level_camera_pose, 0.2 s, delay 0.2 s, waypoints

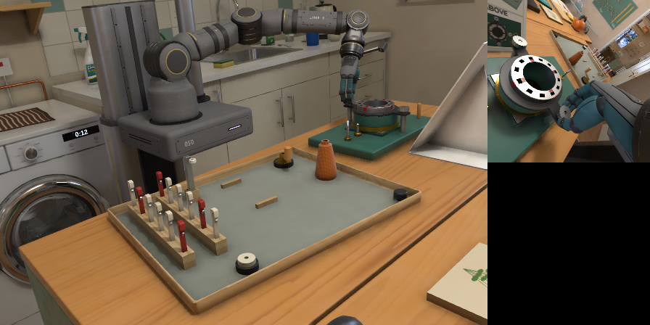R 271 306 1214, 1 100 1, -52 1 -86, 19, tips 9 24 104, 17 56 105, 3 56 106. Base. Camera 1264, -3 36 93, 100 9 0
R568576554501600501448501414019t500500500i500500500m500500500 B500500500

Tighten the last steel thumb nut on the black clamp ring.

R568576553500600500438500421025t500495500i500502500m500501499
